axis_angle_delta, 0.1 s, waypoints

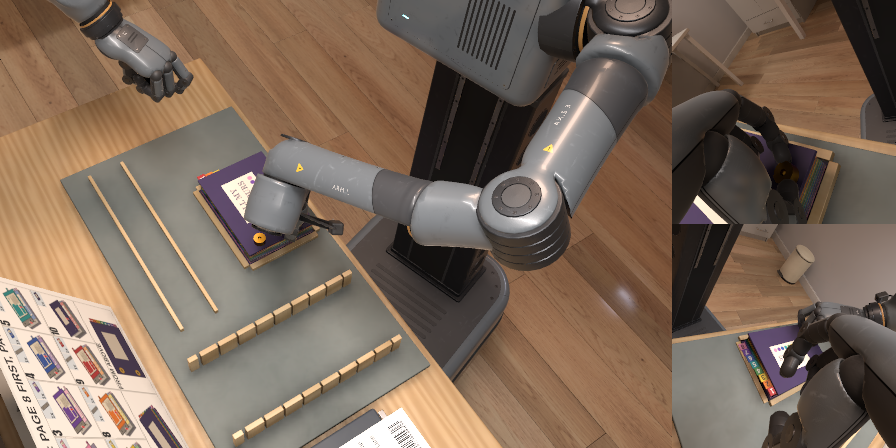R 379 -366 175, 0 0 -100, -31 95 0, 18, tips 17 22 108, 26 70 109, 6 44 75, -13 40 66. L 355 -91 44, -2 -1 -100, 84 54 -2, 7, tips 19 -28 108, 25 -58 109, 6 -45 64, -14 -43 56. Camera 903 356 1091, -47 -31 -83, -63 78 6

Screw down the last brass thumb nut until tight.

right position: 0.0 0.0 0.0; rotation: -0.46 0.20 0.86 0.4; gripper: 1.8; thumb: 0.0 0.0 0.0; index: 0.0 0.1 0.0; middle: 0.0 0.0 0.0; ring: 0.0 0.0 -0.1
left position: 0.0 0.0 0.0; rotation: 0.06 -0.01 -1.00 4.3; gripper: 0.0; thumb: -0.1 -1.0 -0.4; index: -0.1 1.1 -0.6; middle: 0.0 0.0 0.0; ring: 0.0 0.0 0.0
